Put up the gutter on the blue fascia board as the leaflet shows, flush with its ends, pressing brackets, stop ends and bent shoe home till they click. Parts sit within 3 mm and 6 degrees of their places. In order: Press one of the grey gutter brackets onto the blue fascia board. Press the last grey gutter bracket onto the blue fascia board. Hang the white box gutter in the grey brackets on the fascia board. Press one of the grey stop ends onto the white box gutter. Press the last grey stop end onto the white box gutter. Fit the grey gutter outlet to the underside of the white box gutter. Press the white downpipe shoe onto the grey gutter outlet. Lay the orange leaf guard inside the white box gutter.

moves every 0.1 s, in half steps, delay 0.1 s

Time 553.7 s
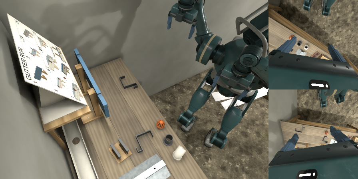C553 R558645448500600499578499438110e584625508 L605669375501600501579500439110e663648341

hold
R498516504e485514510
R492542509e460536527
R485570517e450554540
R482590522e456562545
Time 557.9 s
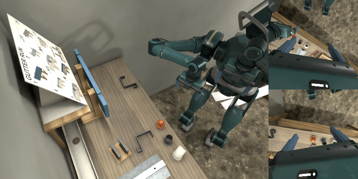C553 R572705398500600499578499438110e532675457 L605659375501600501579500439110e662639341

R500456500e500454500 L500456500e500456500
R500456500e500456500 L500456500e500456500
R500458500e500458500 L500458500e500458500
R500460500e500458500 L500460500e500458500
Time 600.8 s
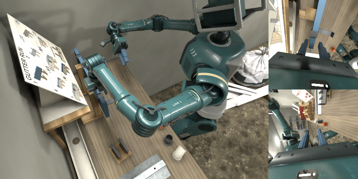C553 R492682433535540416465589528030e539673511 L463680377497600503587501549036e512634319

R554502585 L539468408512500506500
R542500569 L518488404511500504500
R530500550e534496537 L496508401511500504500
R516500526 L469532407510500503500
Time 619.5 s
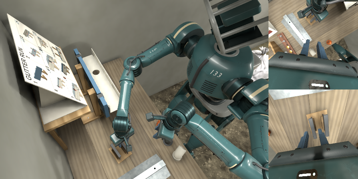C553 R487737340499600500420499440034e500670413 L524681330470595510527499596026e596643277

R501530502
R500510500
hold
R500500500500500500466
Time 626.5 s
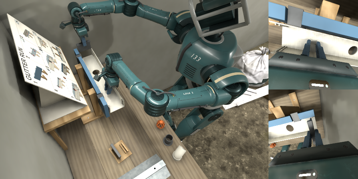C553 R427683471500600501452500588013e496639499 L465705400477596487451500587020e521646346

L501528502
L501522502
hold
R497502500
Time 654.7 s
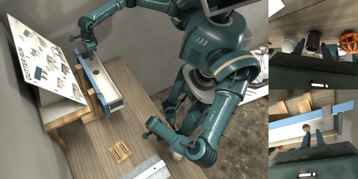C553 R438689449493600497452500588020e496629503 L552750351550587499502500600051e558656303

L500500500500500500460
L500500500500500500490
L500500500500500500490
L500500500500500500490
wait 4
R514490473496490498540 L500472500
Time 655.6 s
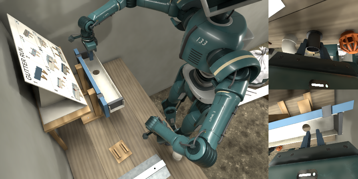C553 R438689449493600497453500588020e496629503 L552750351550587499502500600041e557656303

R532480447490482497540 L498442501503500500500
R545468421485474497540 L487420503512500503500
R553464409481468495540 L472414507527502504500
R557462401476460496537 L453414512545504508500
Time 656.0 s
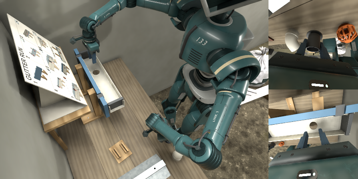C553 R444685439495599490443506582041e495628502 L551740351549587502502497600041e560651299

R558466403472456497500e493502482 L440418514560506511500
R555468408468452498500e497508490 L434420514566506516500
R551468413463446501500e496514488 L429416513567504521500
R548472419460446504500 L429416513564504523500
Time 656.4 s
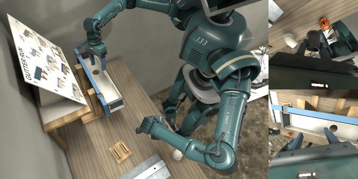C553 R456678419504596471421521558077e494628498 L539722354542584534507459591041e569644294

R544476427458448508500 L430414512563502524500
R541478432455450510500 L430414512562500527500
R541482436454452513500 L429414513562498533500
R540488440454456519500 L429414513559496535500
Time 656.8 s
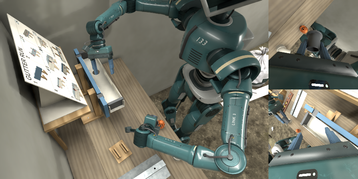C553 R465672402515583447405527515078e494635497 L524704357529566569519425563041e574644292

R539492446452460523500 L429412510555492538500
R540494450450464524500 L431412509554490539500e495510504
R539496456448468528500 L432412508552488540500
R539500459448470531500 L443428505543490532500
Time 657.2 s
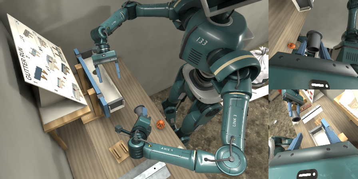C553 R474670390523564427403510479078e495645497 L509685359511538592540414531041e574646292

R539502462448472531500 L458448502531492524500
R540500460447472530500 L477472500517496512500
R542500459445472531500 L493490501507498505500
R543500461448472531500
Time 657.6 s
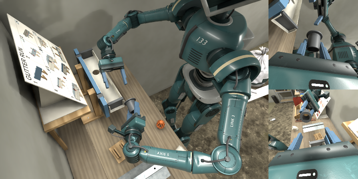C553 R482670382529539412411478461078e500660497 L500673359500516599554417513041e572649294

R540500460454476529500
R538504455465482520500
R531506452480490511500
R519504469491496505500
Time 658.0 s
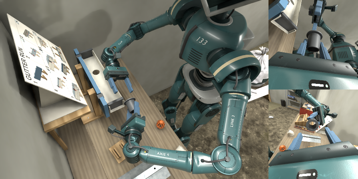C553 R490670373539516409425448459078e505674488 L500673359500516599555417513041e572649294

R507502489497498502500
hold
hold
hold
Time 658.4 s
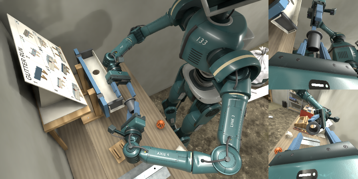C553 R493671369540513409427445460078e506676484 L500673359500516599555417513041e572649294

hold
hold
R508502484
R515504468501502502500
R519504462
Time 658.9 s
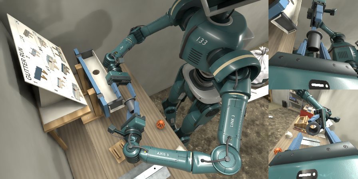C553 R494671367540513409427445460078e506676483 L500673359500516599555417513041e572649294

R515504470
R509502483
hold
R500500500
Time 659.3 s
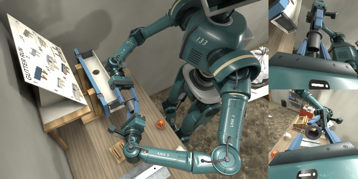C553 R496671362540513409427444460078e506676479 L500673359500516599555417513041e572649294

R500500500500500500460
R500500500500500500460
R500500500500500500460
R500500500500500500460
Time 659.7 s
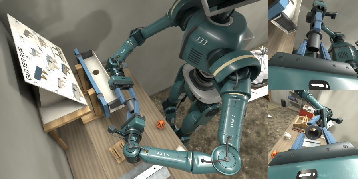C553 R497672362540513409427444460059e506676479 L500673359500516599555417513041e572649294

R500500500500500500460
R500500500500500500490
R500500500500500500490
R500500500500500500490
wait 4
L500500500500500500519
hold
hold
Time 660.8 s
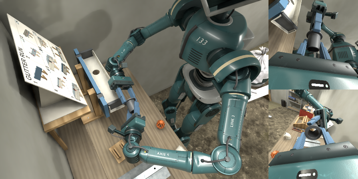C553 R496671362540513409427444460055e506676479 L500673359500516599555417513041e572649294

hold
hold
hold
L500496484
